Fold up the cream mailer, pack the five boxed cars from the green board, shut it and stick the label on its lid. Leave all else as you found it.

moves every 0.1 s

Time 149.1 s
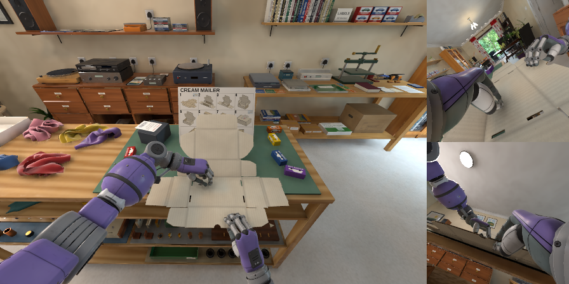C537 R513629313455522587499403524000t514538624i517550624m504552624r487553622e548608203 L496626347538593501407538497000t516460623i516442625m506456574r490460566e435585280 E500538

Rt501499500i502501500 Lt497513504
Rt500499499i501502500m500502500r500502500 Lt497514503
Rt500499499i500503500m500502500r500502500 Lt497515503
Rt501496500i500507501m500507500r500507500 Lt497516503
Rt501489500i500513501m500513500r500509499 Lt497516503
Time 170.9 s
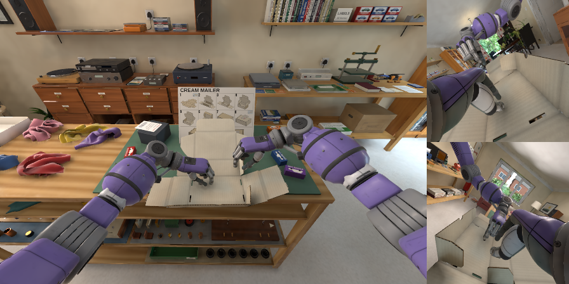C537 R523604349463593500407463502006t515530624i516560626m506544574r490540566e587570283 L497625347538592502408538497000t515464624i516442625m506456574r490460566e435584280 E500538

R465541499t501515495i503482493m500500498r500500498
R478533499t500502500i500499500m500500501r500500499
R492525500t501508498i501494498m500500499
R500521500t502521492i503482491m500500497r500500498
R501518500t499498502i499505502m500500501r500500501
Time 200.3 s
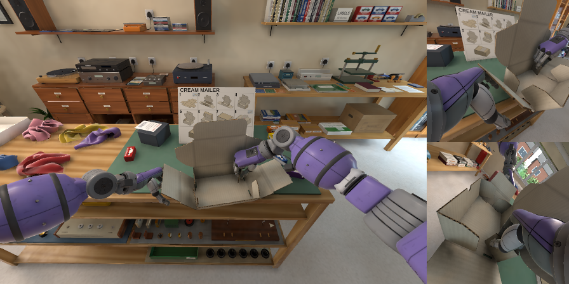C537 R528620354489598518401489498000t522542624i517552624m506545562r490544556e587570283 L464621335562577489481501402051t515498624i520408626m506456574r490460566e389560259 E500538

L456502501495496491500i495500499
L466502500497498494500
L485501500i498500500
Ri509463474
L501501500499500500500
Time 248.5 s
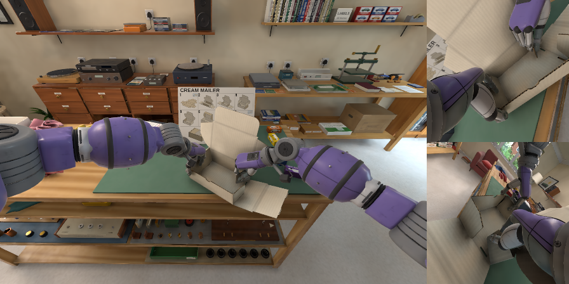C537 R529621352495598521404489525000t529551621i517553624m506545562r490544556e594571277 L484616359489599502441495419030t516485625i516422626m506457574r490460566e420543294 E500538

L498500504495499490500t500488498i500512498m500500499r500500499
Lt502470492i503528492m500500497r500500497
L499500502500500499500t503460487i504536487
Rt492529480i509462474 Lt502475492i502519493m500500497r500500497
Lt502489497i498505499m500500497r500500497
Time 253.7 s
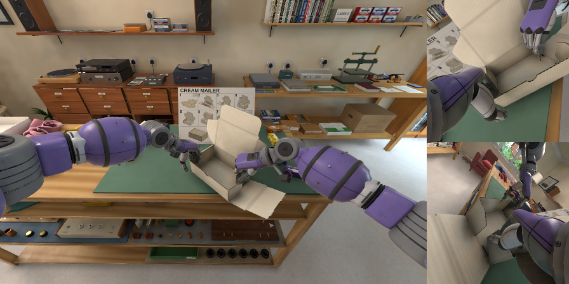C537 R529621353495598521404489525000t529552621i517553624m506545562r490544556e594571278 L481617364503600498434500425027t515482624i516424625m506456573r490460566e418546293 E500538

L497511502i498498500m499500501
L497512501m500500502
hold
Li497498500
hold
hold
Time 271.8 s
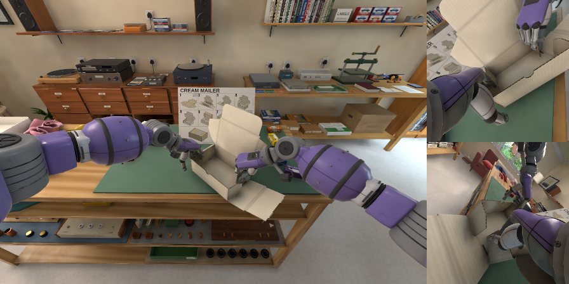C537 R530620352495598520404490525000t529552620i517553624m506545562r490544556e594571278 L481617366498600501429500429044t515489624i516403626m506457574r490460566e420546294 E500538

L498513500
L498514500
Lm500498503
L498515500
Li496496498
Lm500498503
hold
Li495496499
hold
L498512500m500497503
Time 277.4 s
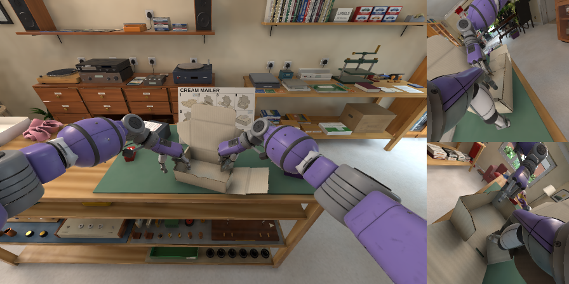C537 R514620368491598518401490505000t532552620i517550623m506545562r490544556e567566294 L468615357510599500401510494051t515499624i516409626m506457575r490460566e418553291 E500538

hold
hold
L498500500500500501500
hold
Lt500498500i500502500
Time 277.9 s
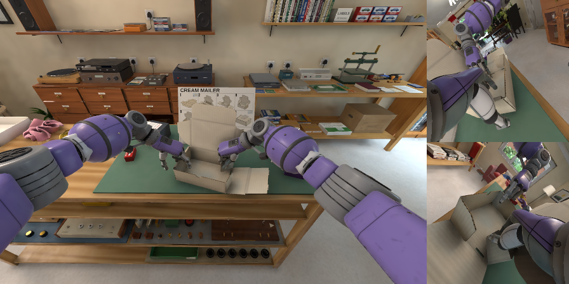C537 R514620368491598518401490505000t532552620i517550623m506545562r490544556e567566294 L468615359511599500401511500051t515499624i515408625m506457575r490460566e423553293 E500538

L501501505t500494500i500506500
L501502510500501500500i500506500
L501502514t500494500i500506500
L501502513500501500500t500495500i500506500
L501502509t500495500i500506500
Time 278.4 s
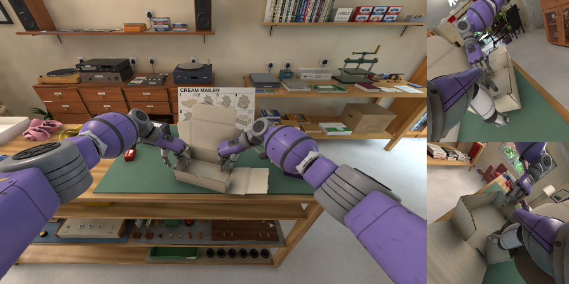C537 R514620368491598518401490505000t532552620i517550623m506545562r490544556e567566294 L468616363511599499401511501039t515491624i515417625m506457575r490460566e435553298 E500538

Lt500496500i500506500
Lt500496500i500505500
Lt500496500i500505500
Li500505500
Lt500496500i500504500
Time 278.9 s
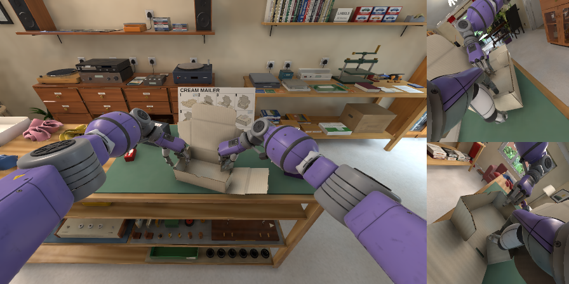C537 R514620368491598518401490505000t532552620i517550623m506545562r490544556e567566294 L468616364511599500401511502029t515485624i515425625m506457575r490460566e438553299 E500538

Lt500496500i500504500
Lt500496500i500504500
Lt500496500i500504500
Lt500496500i500504500
Lt500496500i499504500
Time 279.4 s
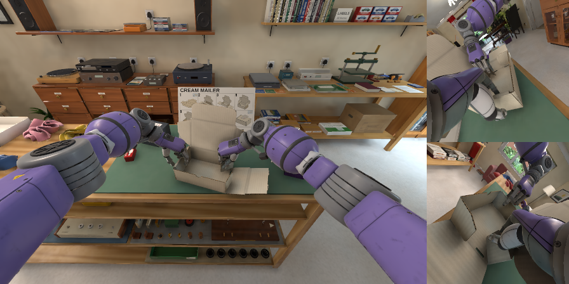C537 R514620368491598518401490505000t532552620i517550623m506545562r490544556e567566294 L468616364511599500401511502021t515479624i516430625m506457574r490460566e438553299 E500538

L499500501t500496500i499504500
Lt500496500i500504500
Lt500496500i500505500
Lt500496500i500505500
Lt500496500i500505500
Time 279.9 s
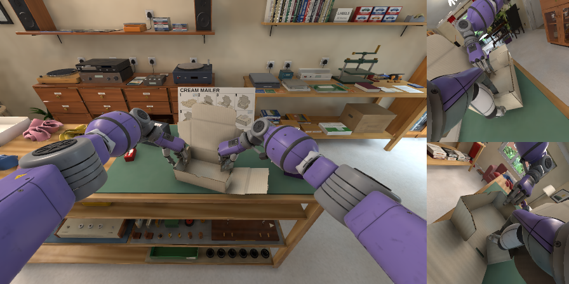C537 R514620368491598518401490505000t532552620i517550623m506545562r490544556e567566294 L468616365511599500401511502012t515473624i515437625m506457574r490460566e439553299 E500538

Lt500496500i501505500
Rt496519489i504478488 Lt500496500i501505500
Rt499503499i501496499 Lt500496500i501505500
Rt500499500i500501500 Lt500496500i500500499
Rt499499500i500501500 Lt500496500
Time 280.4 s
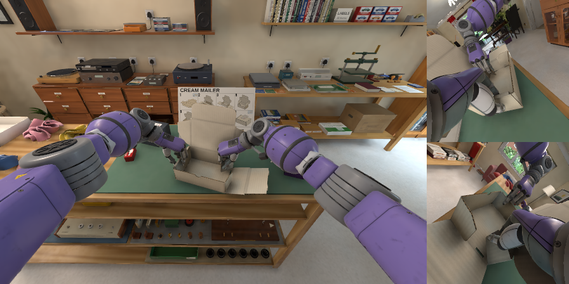C537 R514620368491598518401490505000t533550620i517551624m506545562r490544556e567566294 L468616365511599500401511502003t515467624i516442626m506457575r490460566e439553299 E500538

Rt498498500i500502500 Lt500496500
Rt498498500i500502500 Lt499495500i499499500
Rt494487502i499510500m500499503r500498503 Lt500497499i500501500
Rt489475504i498519501m500499504r500497506 Lt502481492i503518493m500500497r500500498
Rt485466502i498523501m500499509r500497507 Lt504470486i506529486r500500497
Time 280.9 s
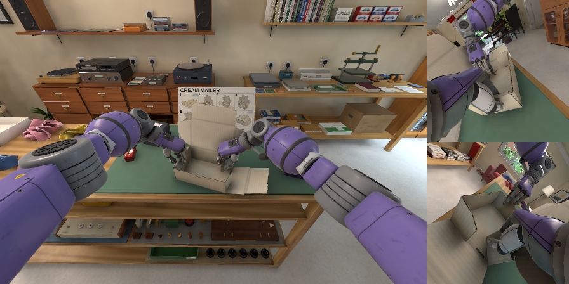C537 R514621368490598518401489505000t528537622i516561624m506544563r490542559e567566293 L468616365511599500401511502000t515463624i516442625m506457574r490460566e439553299 E500538

Rt483468500i499521501r500499505 Lt504471486m500500497r500500497
Rt492480500i500518501m500500508r500500504 Lt505471486i506528486m500500497r500500497
Rt498487501i500517501m500501509 Lt505470485i506528485m500500497r500500497
Rt501493501i500511500m500500504 Li506529485m500500497r500500497
Ri500504500m500500501 Lm500500497r500500497
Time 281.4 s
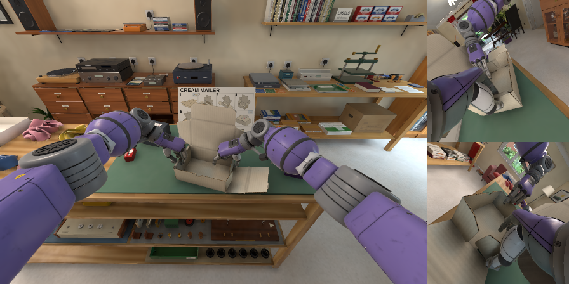C537 R514621368490598518401489505049t515503624i515592626m507544576r490540566e567566293 L468616364511599500401511502000t514461623i516443624m506456569r490460561e439553299 E500538

L500500500i506529484m500500497r500499497
Ri500499500 Lm500500497
hold
Lm500500497r500499498
R500494499
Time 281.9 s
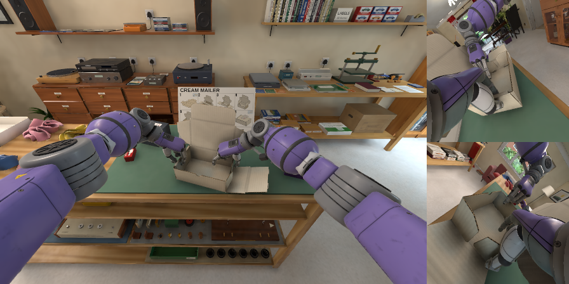C537 R514621368490598518401489505051t515502624i515592626m507544574r490541566e567566293 L468616364511599500401511502000t514461623i516443624m506456564r490458557e439553299 E500538

R500479497
R502466495500501500500 Lm500499499r500499499
R505461494499502500500e523486499
R514467490496506502500
R533478482490514505500
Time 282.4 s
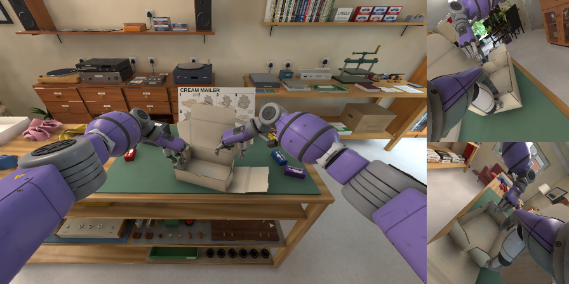C537 R519603364490598515402488513051t515502624i515592626m507544574r490541566e578561292 L468616364511599500401511502000t514461623i516443624m506455563r490457555e439553298 E500538

R549488476485522507500
R555493475483525507500
R552496479484526508500 L500500499t506470485i506530484
R546500486484528508500e535496470 L499500496500501500500
R543503491484529508500e529494473 L499500493t506469484i506530483
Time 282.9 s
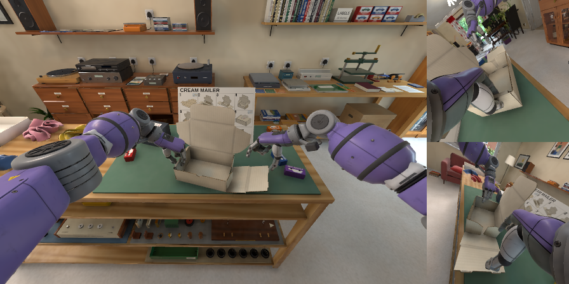C537 R546601353478597494423486562051t515502624i515592626m507544574r490541566e602562276 L468616363511599500401511503000t515461623i516443624m506455563r490457555e436553298 E500538

R540504494485529508500 L499500490
R538507496485529508500 L499501487500499500500
R536509496486530508500 L499500486500498500500t506467482i507532481
R531519495487530508500 L500500486500498500500t506466481i507534480
R520534494490530508500 L501500487500498499500
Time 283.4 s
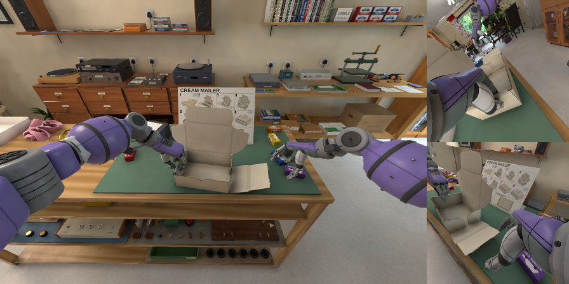C537 R564608350457589488471499596051t515502624i515592626m507544574r490541566e613561263 L468616357510600500400510500000t516461623i516443624m506455563r490457555e421554292 E500538

R511539494494526507500 L501500488
R503522497498513504500 L501499490
R501507499 L501500493500501500500
L500503497
R500501500 L500505499
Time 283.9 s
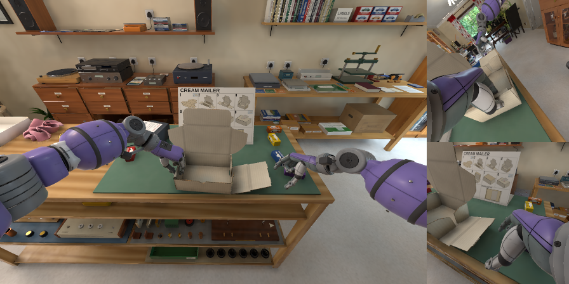C537 R565616349450586493488501599051t515502624i515592626m507544574r490541566e615563258 L468616353511599500401511500000t517461623i516443624m506455563r490457555e416555289 E500538

L500505500
L500506500t504463478i508537476
hold
Lt504464479
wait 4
R500500502
hold
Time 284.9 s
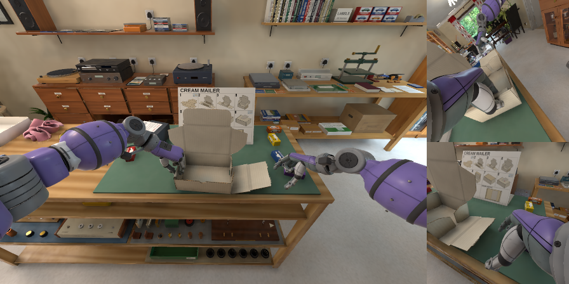C537 R565616349450586493487501599051t515502624i515592626m507544574r490541566e614563258 L468616353511599501401511500000t517461623i516443624m506455563r490457555e416555289 E500538

R500500502
hold
hold
R493514487499505505500
R486526476499509509500e508504480
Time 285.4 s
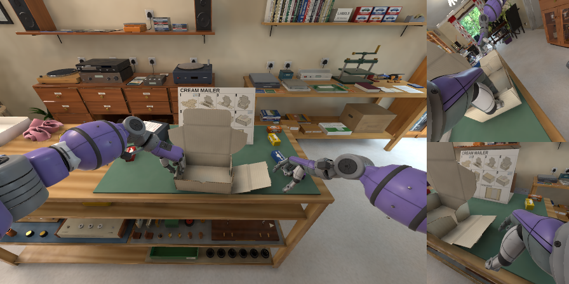C537 R563620345446584494492502600051t515502624i515592626m507544574r490541566e615564256 L468616353511599500401511500000t517461623i516443624m506455563r490457555e416555289 E500538

R481521482499507509500e503506488
R479509495500502509500e497509498
R482500499504498514500
R488493498507498517500
R490484499506499512500
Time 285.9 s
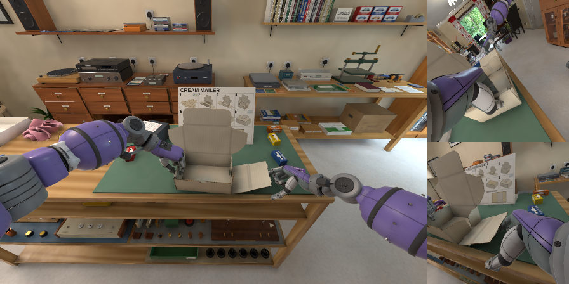C537 R553621342428569500495494600051t515502624i515592626m507544574r490541566e614570251 L468616353511599501401511500000t516461623i516443624m506455563r490457555e416555289 E500538

R486476501
R482473502502500497500
R480475502504500493500
R478478501504500490500
R476480501504501487500
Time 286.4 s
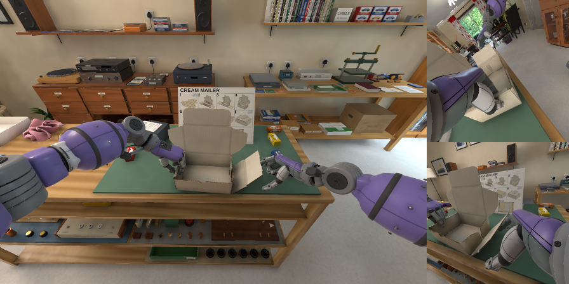C537 R543607342435576504493489599051t515502624i515592625m507544574r490541566e617563254 L468616353511599501401511500000t516461623i516443624m506455563r490457555e416555289 E500538

R472481501505501484500
R468482502505502481500
R468484503506502478500
R469488503507502477500
R467494503507502478500 Lt503465480i508538475
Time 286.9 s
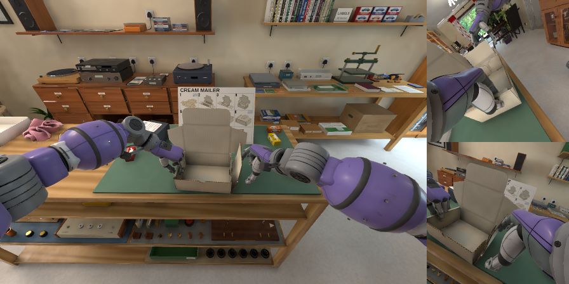C537 R527600343469594516491480598050t515502624i515591626m507544574r490541566e607568265 L468616353511599501401511500000t516461623i516443624m506455563r490457555e416555289 E500538

R463500502508501478500e462512534
R464503501507500483500e463510529
R470505502505500490500e470509519
R478509501503500493500
R486512500503499492500i502501499
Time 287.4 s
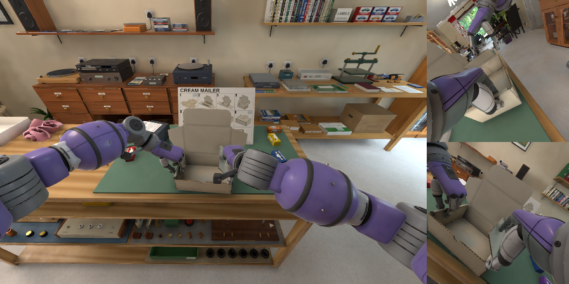C537 R513602345492596527487472595051t515502624i514592625m507544574r490541566e590574278 L468616353511599501401511500000t516461623i516443624m506455563r490457555e416555289 E500538

R491514502503499493500i502501500
R494515504502499494500i502500500
R496514504502500495500
R495513502502500494500
R497509501502500495500
